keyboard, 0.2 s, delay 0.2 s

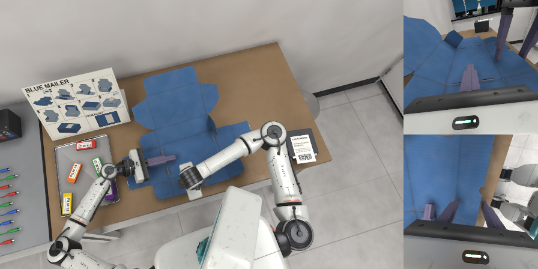R -37 1163 241, -4 99 12, 31 13 -94, 68. L -113 1163 351, 89 32 31, 33 2 -95, 0. Base. Camera 1181, 1 93 37, 100 -1 0

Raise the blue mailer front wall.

R> a2 w5
